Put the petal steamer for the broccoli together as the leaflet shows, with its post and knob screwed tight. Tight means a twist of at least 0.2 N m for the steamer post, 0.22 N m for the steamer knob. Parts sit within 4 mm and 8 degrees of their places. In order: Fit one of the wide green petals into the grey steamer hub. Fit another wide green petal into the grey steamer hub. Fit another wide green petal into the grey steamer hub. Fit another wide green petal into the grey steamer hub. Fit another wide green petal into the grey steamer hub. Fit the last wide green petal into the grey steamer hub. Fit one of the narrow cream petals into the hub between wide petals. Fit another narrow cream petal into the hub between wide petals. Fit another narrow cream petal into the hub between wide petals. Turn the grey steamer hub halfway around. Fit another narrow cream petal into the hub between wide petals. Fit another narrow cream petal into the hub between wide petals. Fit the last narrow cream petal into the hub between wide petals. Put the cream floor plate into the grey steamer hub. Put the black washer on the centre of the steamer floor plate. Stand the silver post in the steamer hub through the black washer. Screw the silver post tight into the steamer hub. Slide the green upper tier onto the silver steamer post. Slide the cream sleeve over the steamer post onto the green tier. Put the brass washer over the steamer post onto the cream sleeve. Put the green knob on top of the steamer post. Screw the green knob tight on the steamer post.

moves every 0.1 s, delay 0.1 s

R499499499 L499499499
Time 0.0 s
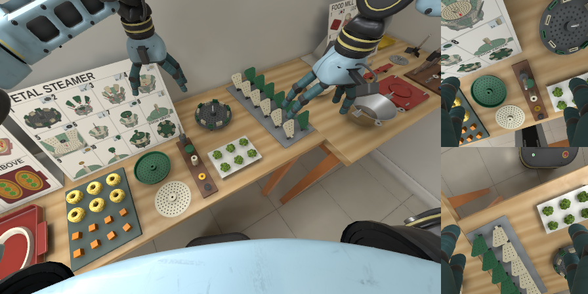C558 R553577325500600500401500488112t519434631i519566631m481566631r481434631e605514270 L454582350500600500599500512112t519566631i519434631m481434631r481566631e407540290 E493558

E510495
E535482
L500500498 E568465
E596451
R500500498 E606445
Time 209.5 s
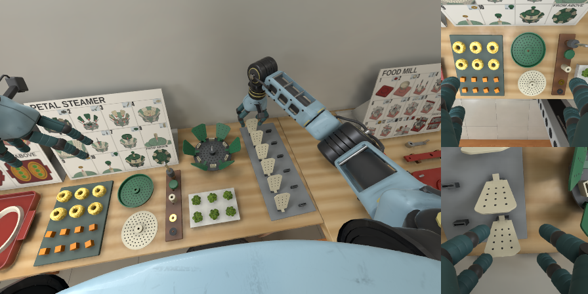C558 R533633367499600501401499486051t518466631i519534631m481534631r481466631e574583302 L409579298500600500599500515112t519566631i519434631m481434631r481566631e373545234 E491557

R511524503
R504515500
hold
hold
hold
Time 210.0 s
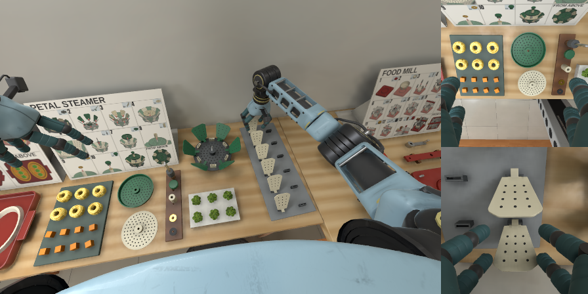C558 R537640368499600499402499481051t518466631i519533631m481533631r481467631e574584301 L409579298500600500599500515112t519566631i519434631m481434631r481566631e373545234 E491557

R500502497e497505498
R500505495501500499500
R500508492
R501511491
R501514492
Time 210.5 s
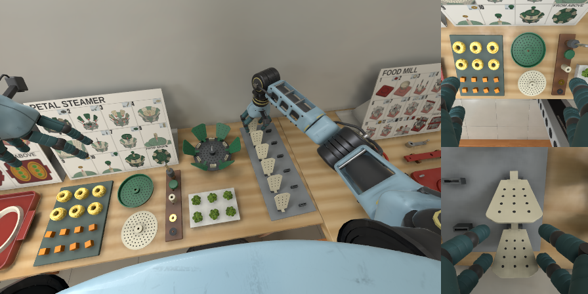C558 R537642367500600500402500481051t518466631i519533631m481533631r481467631e574586300 L409578298500600500599500515112t519566631i519434631m481434631r481566631e373545234 E491557

R502516494
R502514497
R502511498
hold
R501503499
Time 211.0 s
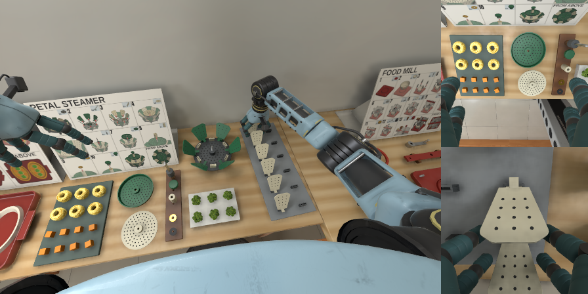C558 R537648365500600500402500481051t518466631i519533631m481533631r481467631e575588298 L409578298500600500599500515112t519566631i519434631m481434631r481566631e373545234 E491557

hold
hold
hold
R500499501
R499498503
hold
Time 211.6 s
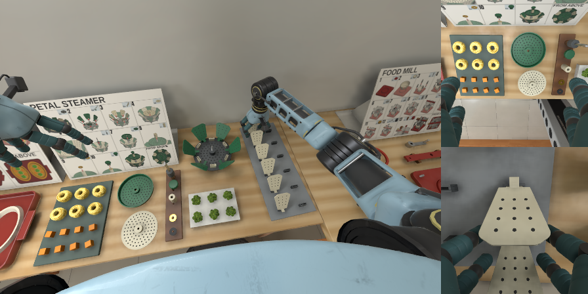C558 R537648366500600500402500481051t518466631i519533631m481533631r481467631e575588298 L409578298500600500599500515112t519566631i519434631m481434631r481566631e373545234 E491557

R499499501
hold
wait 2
Rt500505500i500495500m500495500r500505500
hold
Rt500505500i500495500m500495500r500505500
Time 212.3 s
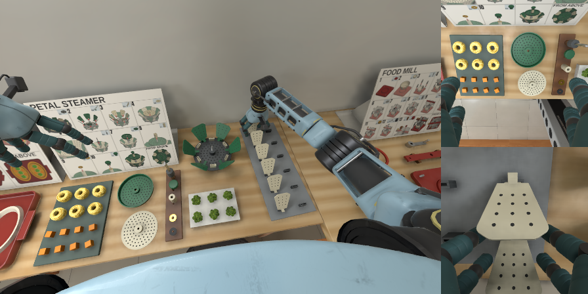C558 R537648366500600500402500481047t518468631i519532631m481532631r481468631e574588299 L409578298500600500599500515112t519566631i519434631m481434631r481566631e373545234 E491557

Rt500501500i500498500m500498500r500502500
hold
Rt500501500i500499500m500499500r500501500
hold
R501498499
R501496499
R501494499r500502500
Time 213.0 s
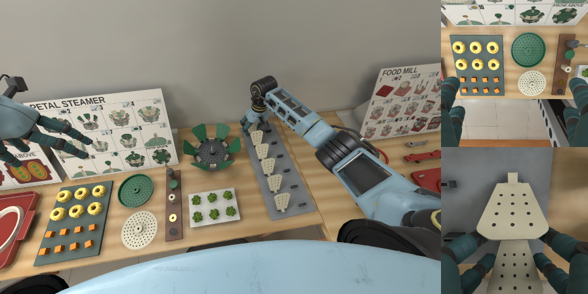C558 R537648366500600500402500481040t518472631i519528631m481529631r481471631e574588299 L409578298500600500599500515112t519566631i519434631m481434631r481566631e373545234 E491557

R501492499m500498500
R501491499
R501491499
R501491499m500498499
R500491499
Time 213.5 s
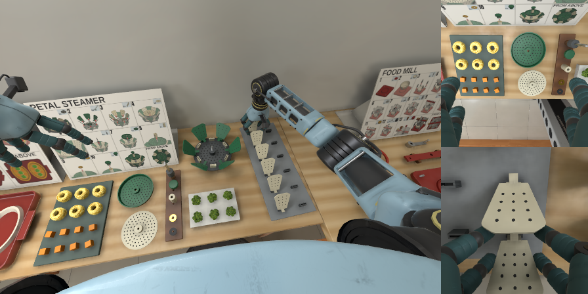C558 R537645366500600500402500481040t518472631i519528631m481528631r481471631e574587299 L409578298500600500599500515112t519566631i519434631m481434631r481566631e373545234 E491557

R500493498
R501494498r500502500
hold
R501498499m500498500r500503499
hold
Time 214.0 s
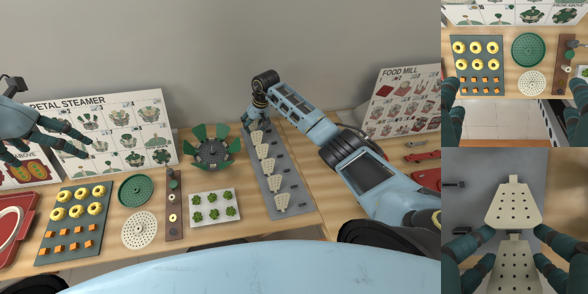C558 R537642366500600500402500481040t518472631i519528631m481528631r481472631e575586299 L409578298500600500599500515112t519566631i519434631m481434631r481566631e373545234 E491557

hold
hold
hold
Rm500499500r500500501
Rm500501500r500499500
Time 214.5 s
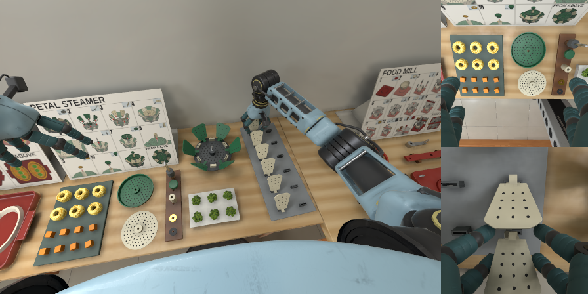C558 R537642366500600500402500481040t518472631i519528631m481527631r481474630e575586299 L409578298500600500599500515112t519566631i519434631m481434631r481566631e373545234 E491557

hold
Rr500499500
hold
hold
hold
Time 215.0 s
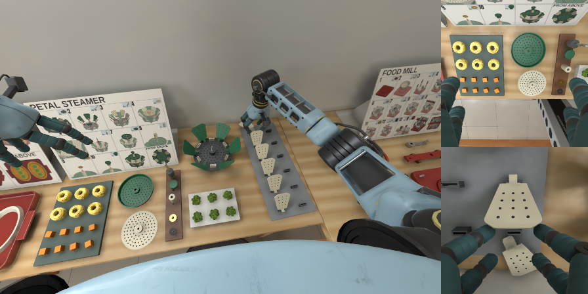C558 R537642366500600500402500481040t518472631i519528631m481528631r481472631e575586299 L409578298500600500599500515112t519566631i519434631m481434631r481566631e373545234 E491557

hold
hold
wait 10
Lt500488500i500512500m500512500r500488500
hold
Lt500489500i500511500m500511500r500489500
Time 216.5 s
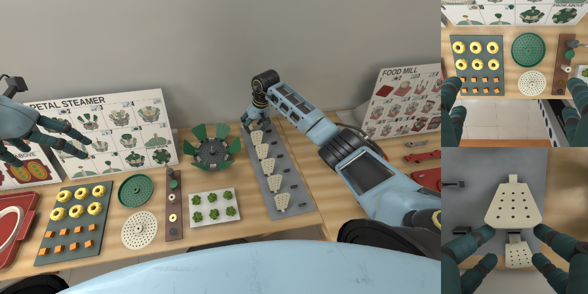C558 R537642366500600500402500481040t518472631i519528631m481528631r481472631e575586299 L409578298500600500599500515105t519560632i519439632m481439632r481561632e373545234 E491557

Lt500489499i500510499m500510499r500490499
Lt500489499i500511500m500511500r500489500
Lt500489494i500511496m500511496r500489496
Lt500486486i500512489m500512489r500488489
Lt500484483i500515485m500515485r500485485
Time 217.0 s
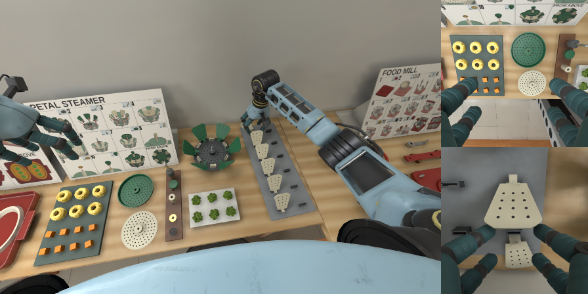C558 R537642366500600500402500481040t518472631i519528631m481528631r481472631e575586299 L409578298500600500599500515067t519540626i519457628m481457628r481543628e373545234 E491557

Lt500489489i500513488m500513488r500487488
Lt500496499i500511497m500511497r500489497
Lt500498497i500503495m500503495r500497495
Lt500498498i500502498m500502498r500498498
Lt500489493i500515492m500515492r500485492
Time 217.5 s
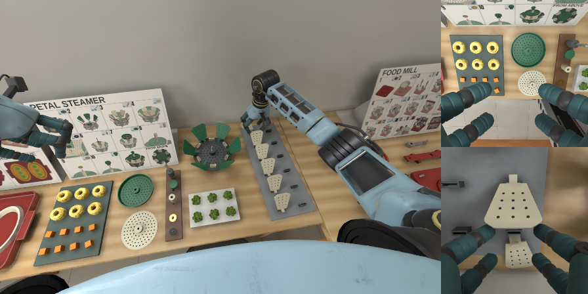C558 R537642366500600500402500481040t518472631i519528631m481528631r481472631e575586299 L409578298500600500599500515043t519529615i519470617m481470617r481530617e373545234 E491557

Lt500499499i500501499m500501499r500499499
Lt500492495i500513493m500513493r500487493
Lt500505501i500494499m500494499r500506499
hold
hold
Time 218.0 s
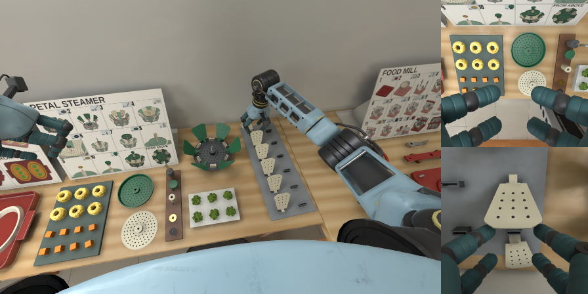C558 R537642366500600500402500481040t518472631i519528631m481528631r481472631e575586299 L409578298500600500599500515030t519524611i519478612m481478612r481522612e373545234 E491557

Li500496500m500496500
hold
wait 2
Lt500491497i500509497m500509497r500492497
hold
Lt500492497r500492497
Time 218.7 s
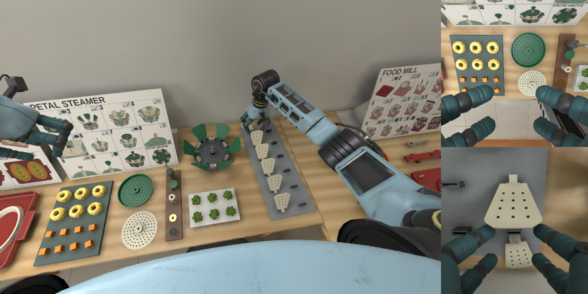C558 R537642366500600500402500481040t518472631i519528631m481528631r481472631e575586299 L409578298500600500599500515028t519522610i519477611m481477611r481523611e373545234 E491557

Lt500497498i500505497m500505497r500495497
Lt500494496i500510494m500510494r500490494
Lt500498499i500504498m500504498r500496498
Lt500495498i500507497m500507497r500493497
Lt500502502i500496503m500496503r500503503
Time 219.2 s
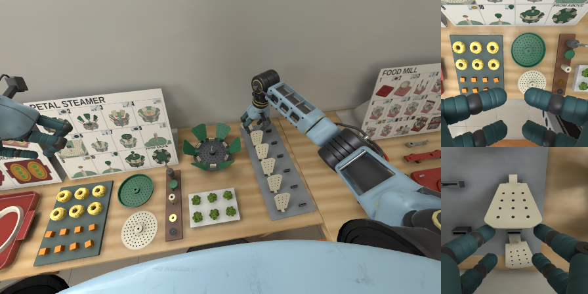C558 R537642366500600500402500481040t518472631i519528631m481528631r481472631e575586299 L409578298500600500599500515014t519516607i519486606m481486606r481515607e373545234 E491557

hold
hold
R501490500 Lr500502501
R501479500
R506470495
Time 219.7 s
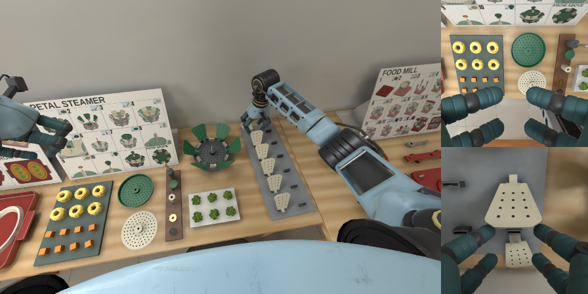C558 R537640366500600500402500481040t518472631i519528631m481528631r481472631e575586300 L409578298500600500599500515020t519518609i519482609m481482609r481518609e373545234 E491557

R512469486
R522478472
R531488460499500500500
R536496452497500500500
R537499448494500500500t500505500i500495500m500495500r500505500
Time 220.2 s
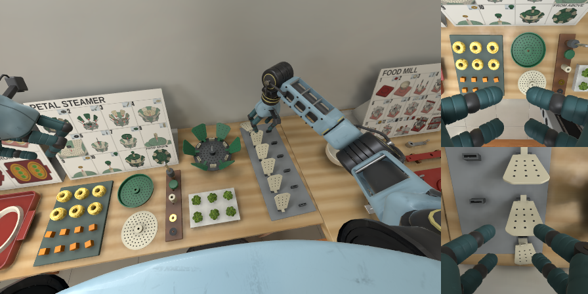C558 R544632358500600501402500481040t518472631i519528631m481528631r481472631e585586296 L409579298500600500599500515020t519518609i519482609m481482609r481518609e373545234 E491557

R536500447492500500500
R534499448490500500500t500505500i500495500
R532499447489499501500t500505500i500495500m500495500r500505500
R531499446488499501500t500505500i500495500m500495500r500505500e536483472
R529499444487499501500t500505500i500495500e535478472
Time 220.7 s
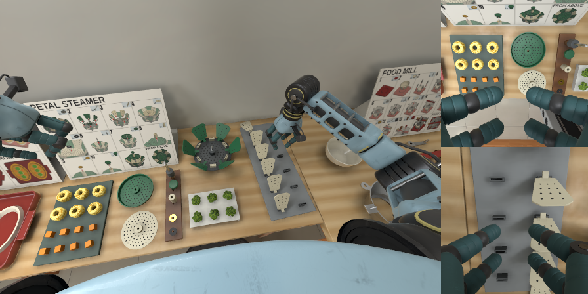C558 R557631337500600491402498481027t518479631i519522631m481522631r481478631e602585283 L409578298500600500599500515020t519518609i519482609m481482609r481518609e372545234 E491557

R528497443486499500500t500505500i500495500m500496500r500505500
R526497442485499500500t500505500i500495500m500496500r500505500
R523497441484499501500t500505500i500495500m500496500
R520498440484500501500t500505500i500495500m500496500r500505500
R518499438483500501500t500505500i500495500m500496500r500505500
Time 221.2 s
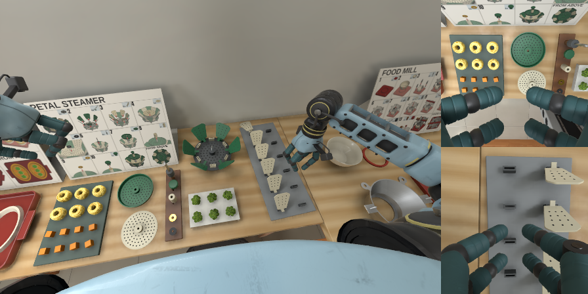C558 R567631314499596473402493480013t518486631i519515631m481516631r481485631e615575271 L409578298500600500599500515020t519518609i519482609m481482609r481518609e372545234 E491557

R516502439483500501500t500505500i500495500m500496500
R515509442483499501500t500505500i500495500m500496500r500505500
R510525457487499501500t500505500i500495500m500496500r500505500
R505540473t500504500i500495500m500496500
R501545488496500500500t500503500i500495500m500496500r500505500
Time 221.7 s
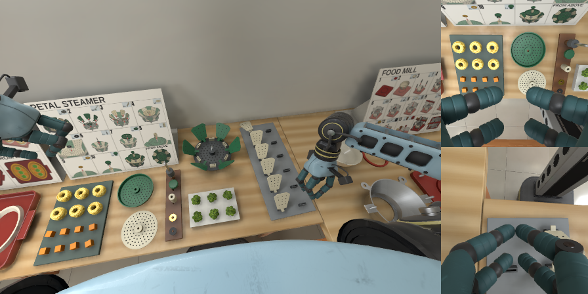C558 R573635292498589454403488481000t518494631i519508631m481511631r481491631e622562263 L409578298500600500599500515020t519518609i519482609m481482609r481518609e372545234 E491557

R500539495t500502499i500497499m500499499r500502499
R500525498t500505498i500494497m500496498r500505498
R500512498i500493497m500496498
hold
Rm500496499
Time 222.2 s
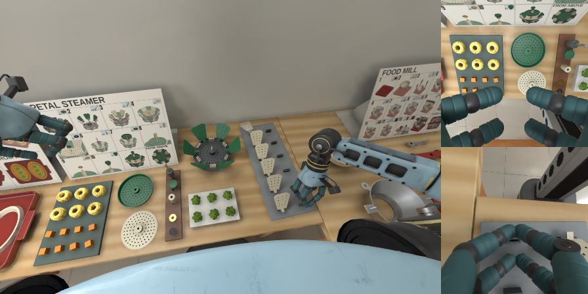C558 R575649293499588452403488480000t518495631i519507631m481508630r481495630e623572266 L411580300500600500599500516020t519518609i519482609m481482609r481518609e375546235 E491557

hold
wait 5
R500504499
R500507498500500501500
R500510497
R501509496
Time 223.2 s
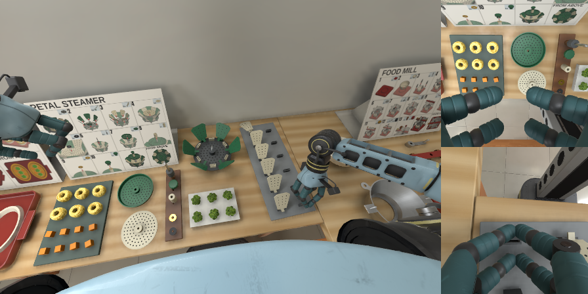C558 R573649290498588452403488481000t518495631i519507631m481508630r481495630e620571262 L409578298500600500599500515020t519518609i519482609m481482609r481518609e372545234 E491557

R501507495
R502505494
R503503494
R503501493
R504500492
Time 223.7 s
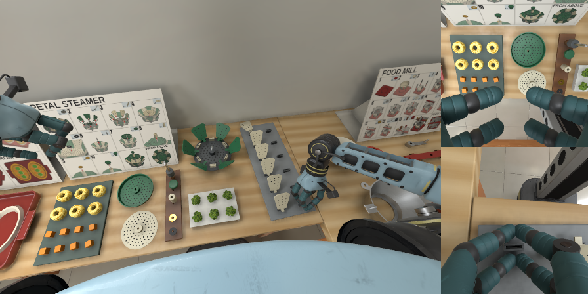C558 R573651288498588452403487481000t518495631i519507631m481508630r481495630e620571262 L409578298500600500599500515020t519518609i519482609m481482609r481518609e372545234 E491557

R504500491
R505500489
R505500487
R506500485
R507500485
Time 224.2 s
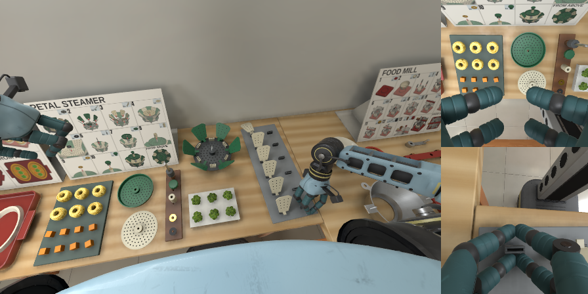C558 R575651284498588452403487481000t518495631i519507631m481508630r481495630e622567261 L409578298500600500599500515020t519518609i519482609m481482609r481518609e372545234 E491557

R508501484
R509500482
R509500481
R509499480
R508499480
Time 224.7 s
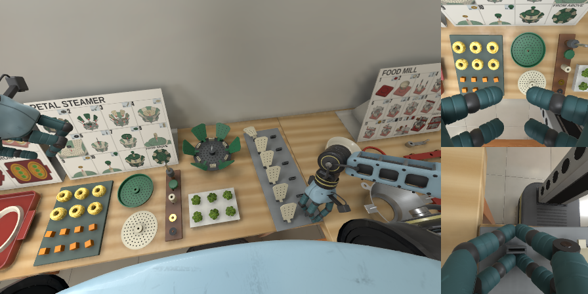C558 R578652278498588452403487481000t518495631i519507631m481508630r481495630e624560260 L409578298500600500599500515020t519518609i519482609m481482609r481518609e372545234 E491557

R508499481
R507499483
R507499486
R506499488
R505500490
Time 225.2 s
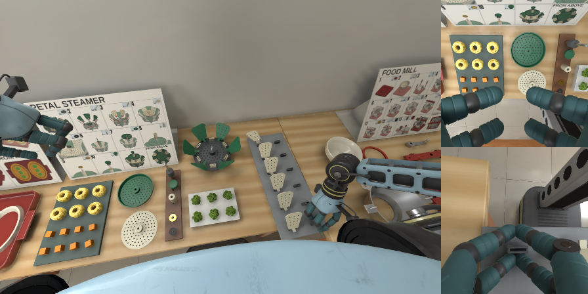C558 R581651271498588452403487481000t518495631i519507631m481508630r481495630e624552260 L409578298500600500599500515020t519518609i519482609m481482609r481518609e372545234 E491557

R503500492
R502500494
hold
R501500497
hold
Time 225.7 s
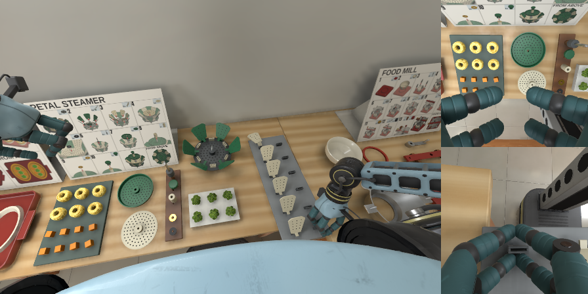C558 R582651269498588452403487481000t518495631i519507631m481508630r481495630e624549260 L409578298500600500599500515020t519518609i519482609m481482609r481518609e372545234 E491557

hold
hold
R501491499
R502479500
R504463502
R505451504500499500500
